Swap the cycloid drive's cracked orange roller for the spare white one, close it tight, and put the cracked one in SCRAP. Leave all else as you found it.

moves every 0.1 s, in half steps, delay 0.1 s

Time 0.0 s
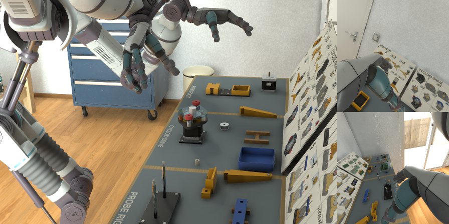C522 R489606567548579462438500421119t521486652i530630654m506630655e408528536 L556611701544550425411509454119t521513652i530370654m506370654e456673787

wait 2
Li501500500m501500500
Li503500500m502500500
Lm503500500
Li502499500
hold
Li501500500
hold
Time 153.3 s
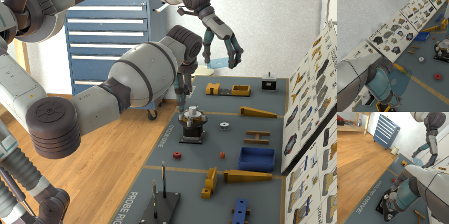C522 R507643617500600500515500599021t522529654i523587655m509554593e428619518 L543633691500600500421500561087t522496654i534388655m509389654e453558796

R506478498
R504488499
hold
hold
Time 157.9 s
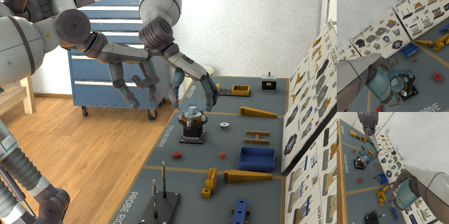C522 R479611542530594486586480547012t522536653i523581655m509554592e343584484 L514647621500600500403500522087t522496654i534388655m509389654e489551736

L500504500
L500504500
hold
L500502500
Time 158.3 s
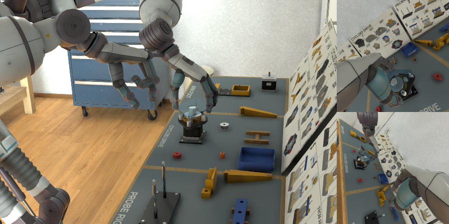C522 R479611542530594486586480547012t522536653i523581655m509554592e343584484 L514648621500600500403500522087t522496654i534388655m509389654e489552736

L500502500t499474499i499513500m500513500
L500502500
L500502500
hold
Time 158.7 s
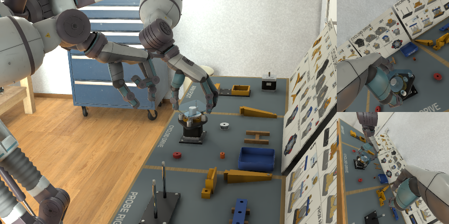C522 R479611542530594486586480547012t522536653i523581655m509554592e343584484 L514649621500600500403500522087t520496653i534388655m509388655e490552736

hold
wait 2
L501502502500498500500
L501502502500500500500t502474499e499492496
L498502501500502500500e499494496
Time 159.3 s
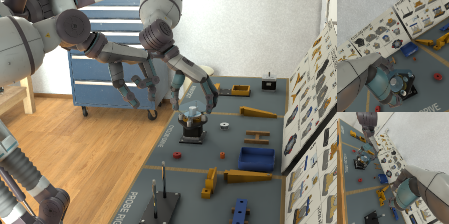C522 R479611542530594486586480547012t522536653i523581655m509554592e343584484 L514649621500600500402500522087t520496653i534388655m509388655e490552735

hold
L498502501
L500500500500498500500
L501502497
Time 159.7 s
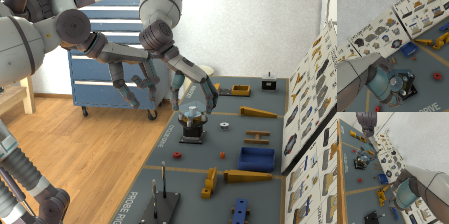C522 R479611542530594486586480547012t522536653i523581655m509554592e343584484 L514649621500600500403500523087t521496653i534388655m509388655e490552735

L502502499
L503500501500502500500
L501500502
L501500502
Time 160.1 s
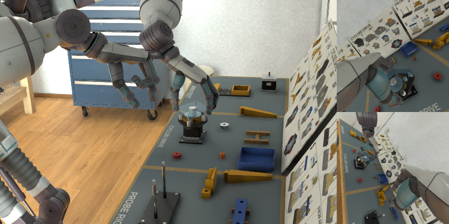C522 R479611542530594486586480547012t522536653i523581655m509554592e343584484 L515650621500600500403500523087t521496653i534388655m509388655e490552735

L499502503
L498502501
hold
L500502500
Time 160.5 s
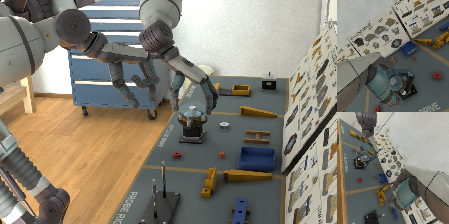C522 R479611542530594486586480547012t522536653i523581655m509554592e343584484 L514650621500600500403500523087t521496653i534388655m509388655e490552735

hold
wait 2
L500502500
L500504500
L500506500
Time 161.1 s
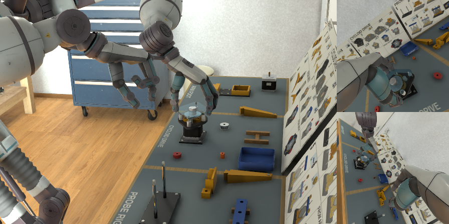C522 R479611542530594486586480547012t522536653i523581655m509554592e343584484 L514650621500600500403500523087t521496653i534388655m509388655e490553735

L500508500
L500508500
L500506500
L500506500
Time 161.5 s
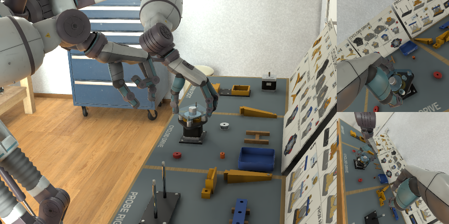C522 R479611542530594486586480547012t522536653i523581655m509554592e343584484 L515652621500600500403500523087t521496653i534388655m509388655e490554735

hold
hold
L500502500t502474499
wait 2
L500500500
Lt502480500i499510500m500510499
Lt500493500i500503500m500503500
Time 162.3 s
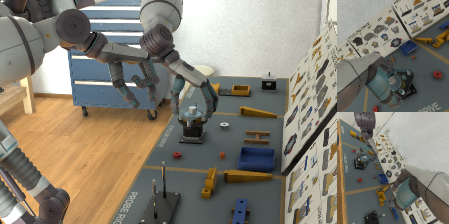C522 R479611542530594486586480547012t522536653i523581655m509554592e343584484 L515653621500600500403500523087t521496653i534388655m509388655e490554735

Lt499500500i500499500m500499500
Lt499500500
Lt500501500i500499500m500499500
Lm500499500
Lt500502500i500497500m500497500
Lt500506500i500494500m500493500
Lt500508500i499493500m500492500
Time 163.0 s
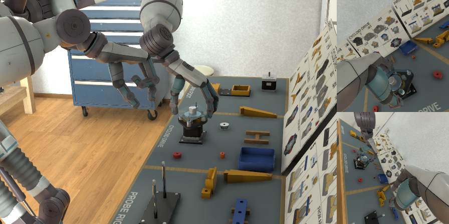C522 R479611542530594486586480547012t522536653i523581655m509554592e343584484 L515653621500600500403500523093t522499653i535385654m509385655e490554735

Lt500505500
Lm500498499
hold
hold
hold
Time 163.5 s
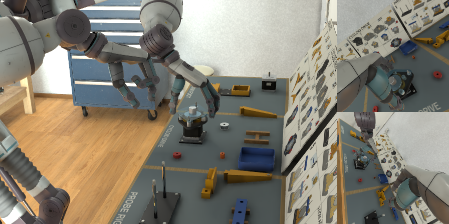C522 R479611542530594486586480547012t522536653i523581655m509554592e343584484 L515653621500600500403500523108t521506653i534378654m509378654e490554735

hold
L501496502
L501488502
L500476504500498500500t500498500i500502500m500502500e494482502
L501464513500494500500t500494500i500506500m500506500e491474514
L502454527500492500500t500492500i500509500m500509500e485470527
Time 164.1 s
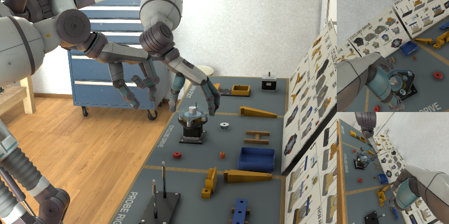C522 R479611542530594486586480547012t522536653i523581655m509554592e343584484 L515650622500600500402500522107t521506653i534378654m509378654e490553736

L502460555500488500500t500490500i500510500m500510500e479476545
L504470578500484500500t500490500i500510500m500510500e474484566
L507486596501480502500t500489500i500510500m500510500e471498575
L509498602501480502500t500489500i500510500m500511500e468504579
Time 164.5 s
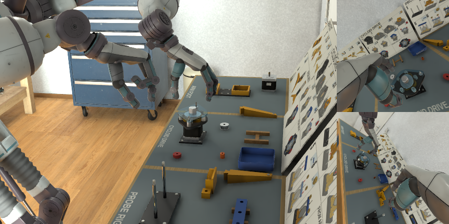C522 R479611542530594486586480547012t522536653i523581655m509554592e343584484 L515642632500600499401500513083t522494653i534391655m509390654e485548746

L506518594502480499500t500490500i500511500m500511500e473510568
L505534580502480499500t500490500i500511500m500511500e482522548
L504558554503480501500t500491500i500510500m500510500e497532527
L504572533501482502500t500492500i500505500m500505500e508538505
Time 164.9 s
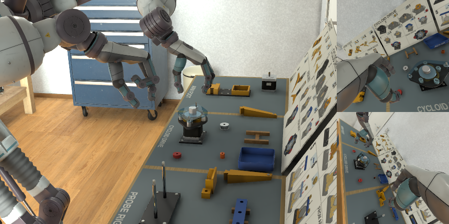C522 R479611543530594486586480547012t522536653i523581655m509554592e343584484 L516645653500600499400500498056t522481653i534405655m509404654e479550761

L502570516502488499500t500498500i500503500m500503500e514534492
L500554506502494499500t500498500e513524489
L499536503t500496499i500504499m500503499
L499522503t500499500i500501500m500501500
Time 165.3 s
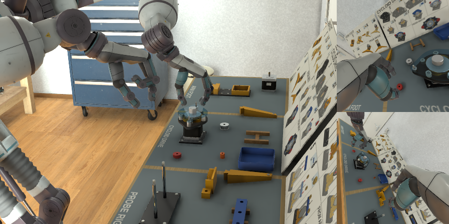C522 R479611542530594486586480547012t522536653i523581655m509554592e343584484 L517659658500600500401500488044t522475653i533411655m509410654e481558761

L500508500i500499500
Lm500499501
hold
Lt500499500
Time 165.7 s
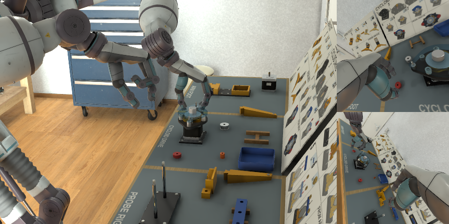C522 R479611542530594486586480547012t522536653i523581655m509554592e343584484 L517662658500600500401500488043t521474653i534411654m509411655e482560760

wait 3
L500502500
L502510499
L502518499
L502528499
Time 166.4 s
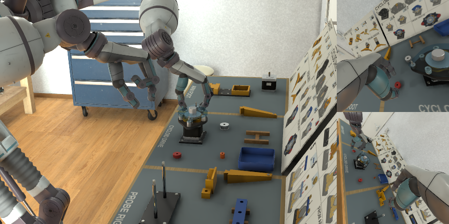C522 R479611542530594486586480547012t522536653i523581655m509554592e343584484 L517663658500600500401500488042t522473653i534411654m509411655e482560760

L502532499
L500532500e506516493
L501526502e504510494
L500518500e504506494
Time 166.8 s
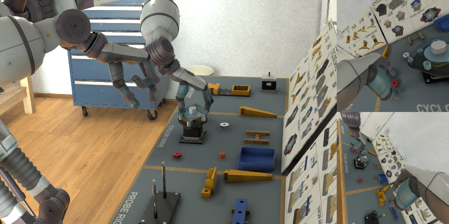C522 R479611542530594486586480547012t522536653i523581655m509554592e343584484 L517669658500600500401500488042t522473653i534411654m509411655e484564758

L498512501
L500504500
hold
hold
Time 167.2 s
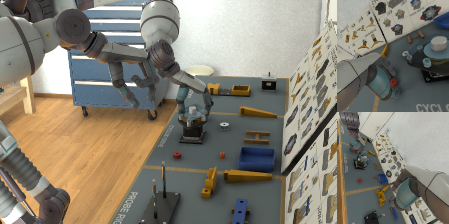C522 R479611542530594486586480547012t522536653i523581655m509554592e343585484 L517671658500600500401500488042t521473653i534411654m509411655e484565758

hold
Lt500498500i500501500m500502500
Lt500495500i500504500m500505500
hold
Lt500494500i500504500m500505500
L502502499t500495500i500504500m500505500
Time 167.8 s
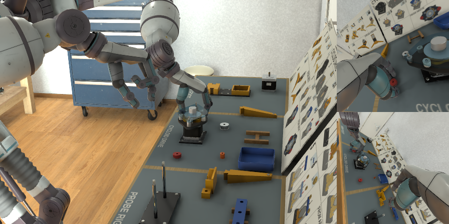C522 R479611542530594486586480547012t522536653i523581655m509554592e343585484 L517671658500600500401500488035t521471654i534414654m509416655e484565758

Lt500494500i500504500m500505500
Lt500494500i500504501m500505500
Lt500494499i500504500m500505500
Lt500493499i500505500m500505500
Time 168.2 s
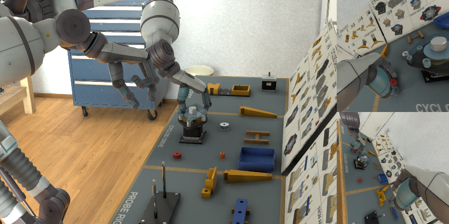C522 R479611542530594486586480547012t522536653i523581655m509554592e343585484 L517671658499600500401499488025t521466654i534419655m509422655e484565758

Lt500494500i500506500m500505500
Lt500500499i500505500m500500499
Li500506500
Lt501490498i499504499m500505498
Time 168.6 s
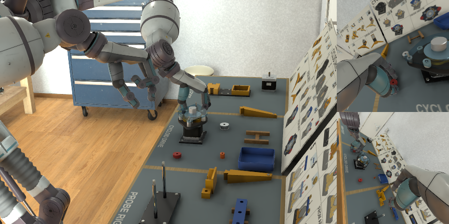C522 R479611542530594486586480547012t522536653i523581655m509554592e343585484 L517671658500600500401500488019t521464653i534424655m509424655e484565758

Lt502480495i499507497m500510497
Lt503473492i498510495m499512495
Lt502476492i498511496m499512495
hold
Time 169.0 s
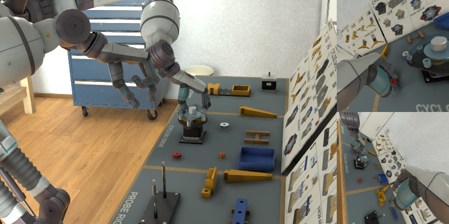C522 R479611542530594486586480547012t522536653i523581655m509554592e343585484 L517672658500600500401500488015t522461653i534425654m509426654e484565758

hold
hold
L500498500500498500500
L500490500500496500500
L500478500500492500500
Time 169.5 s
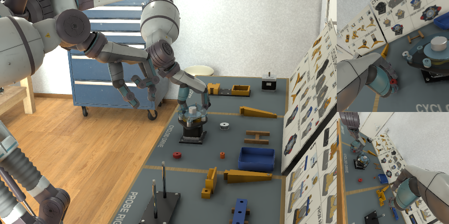C522 R479611542530594486586480547012t522536653i523581655m509554592e343585484 L517671658500600500401500488015t522461653i534425655m509425654e484565758

L501456497500480500500
L500436496500464500500e507464474
L502418493500448500500e511456457
Re497490499 L503408490503436501500e514456443
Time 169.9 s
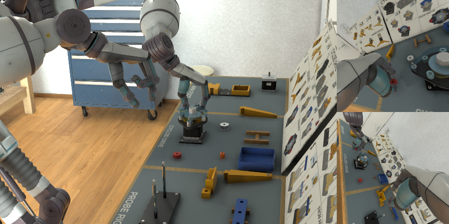C522 R479611543530594486586480547012t522536653i523581655m509554592e343585484 L517663658500600499404500473015t522461653i534425655m509425654e484561756

L500416478503428501500e521464426
L501430463503426501500e525474409
L503450441503426501500e529484386
L503474424503430503500e524470362
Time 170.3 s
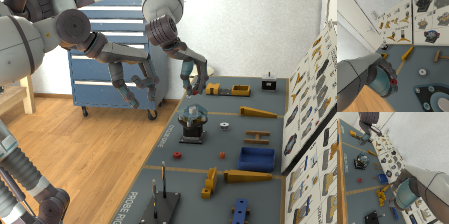C522 R479611542530594486586480547012t522536653i523581655m509554592e343584484 L517645653501600498430499429015t522461653i534425655m509425654e488553742

L503492424505440502500e511452363
L503500435504452500500e500450378
L499510460502470499500e496468418
L501510480500486500500e496482456
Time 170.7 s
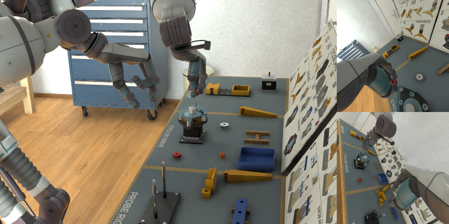C522 R479612542529594486586480547012t522536653i523581655m509554592e343584484 L518642638500600500468500405015t522461653i534425655m509425654e491546715

L500514496498494501500e500498483
L503508501
L501506502500500500500
L499504498
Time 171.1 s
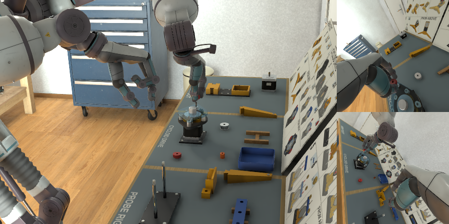C522 R479611543530594486586480547012t522536653i523581655m509554592e343583484 L518644636500600500475500403015t522461653i534425655m509425654e491544709

Lt502478493m499513494
hold
hold
hold
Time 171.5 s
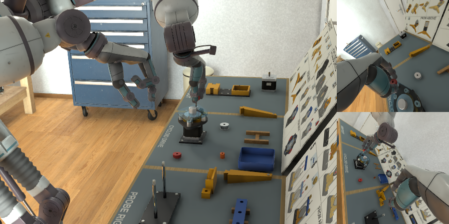C522 R479611542530594486586480547012t522536653i523581655m509554592e343583484 L518645635500600500475500403015t522461653i534425655m509426654e491544709

L501502502
hold
L500504500
L500504500
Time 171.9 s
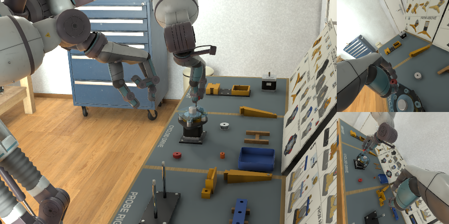C522 R479611542530594486586480547012t522536653i523581655m509554592e343583484 L518645636500600500475500403015t522461653i534425655m508426654e491544709

L498506501
L500506500
L500506500
L500504500
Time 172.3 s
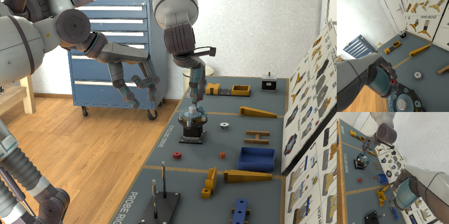C522 R479611542530594486586480547012t522536653i523581655m509554592e343583484 L518646636500600500475500403015t522461653i534425655m508426654e491545709

L500506500
L500508500
hold
hold
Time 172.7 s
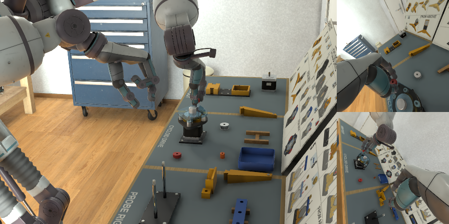C522 R479611542530594486586480547012t522536653i523581655m509554592e343583484 L518647635500600500475500403015t522461653i534425655m508426654e491546708

hold
L501500502t501480494i498510497m500512495
L501504502t501481494i498509497m500511495
Lt500482495
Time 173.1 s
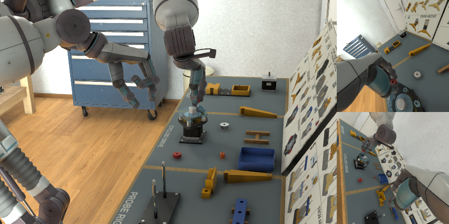C522 R479611542530594486586480547012t522536653i523581655m509554592e343583484 L518647635500600500475500403015t522461653i534425655m509426654e491546708

L500506500i499508497m499510496
Lt500482495
L501502502500510500500t501482495i499507498
L501502502500546500500e495484519
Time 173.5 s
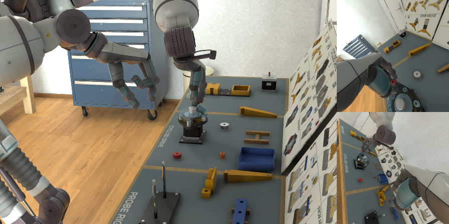C522 R479611542530594486586480547012t522536653i523581655m509554592e343583484 L518648635500600500475500403015t521462653i534426654m509426654e492546708

L501502502500582500500
L499502503500598500500e486470559
L499502503497602499500
L498502501497604499500e481482591
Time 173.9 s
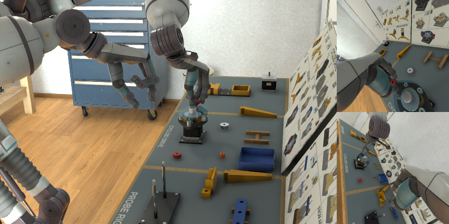C522 R479611542530594486586480547012t522536653i523581655m509554592e343583484 L518648635500600501431500428015t522462653i534426654m509427654e490542716

L498502501498604501500
L498502501498602501500e476498604
L499500503496602501500t500483495m500509496e471504608
L499502503496602501500e469506602
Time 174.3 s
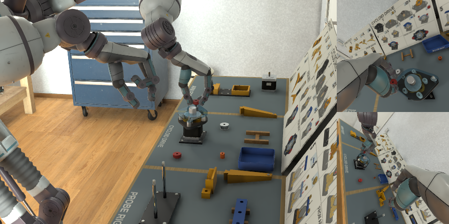C522 R479611542530594486586480547012t522536653i523581655m509554592e343583484 L518648635500600501400500496015t522462653i534426654m508427654e485539735

L498502501496598500500
L496500501496586500500e475496557
L497502503496574501500
L496502501499566503500e483452489
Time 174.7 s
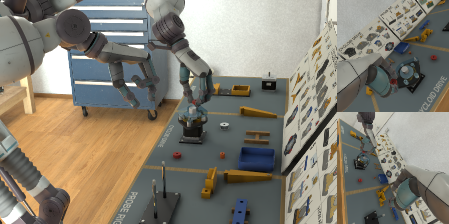C522 R479611543530594486586480547012t522536653i523581655m509554592e343584484 L518648635500600501422500562015t522462653i534425655m509426654e480539751

L498502501499554503500e486438465
L500502500498542501500e494468479
L500500500498534501500e504520516
L501502502498532501500e512566542
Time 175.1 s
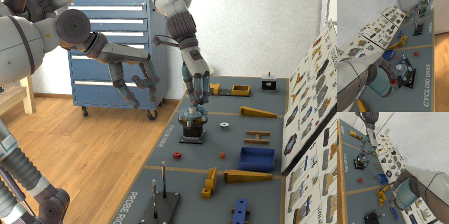C522 R479611542530594486586480547012t522536653i523581655m509554592e343583484 L518648635500600501454499589015t521462653i534426655m509426654e477529748

L500502500498532501500e515592554
L500500500500534500500e513598551
L500500500500538500500
L500500500499546503500
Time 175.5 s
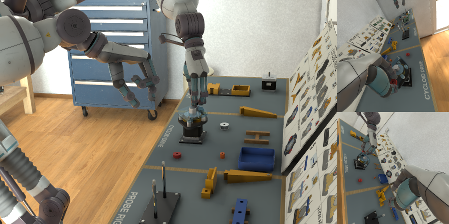C522 R479611543530594486586480547012t522536653i523581655m509554592e343584484 L518648636501600500477500597015t521462653i534426655m509426654e479546758

L500500500499554503500
L503500501500556500500
L502500499500566500500e523558472
L502500499500580500500e530550450
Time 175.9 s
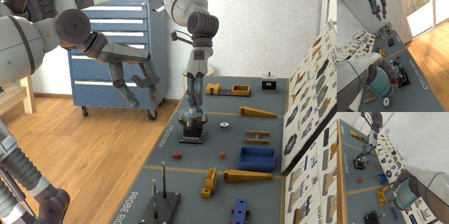C522 R479611542530594486586480547012t522536653i523581655m509554592e343584484 L518648636500600500515500599015t521462653i534426655m509426654e483564760

L502502499502590499500
L502502499502598499500e535526414
L502502499503602501500
L502502499504602500500e532508393
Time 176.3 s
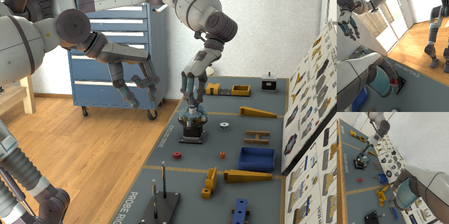C522 R479611542530594486586480547012t522536653i523581655m509554592e343583484 L518648636501600499565500576015t521462653i534426655m509426654e489573747

L502502499504602499500e526498396
L502502499504602499500e520480396
L502500499505602496500e514474402
L502500499505604496500e508476415
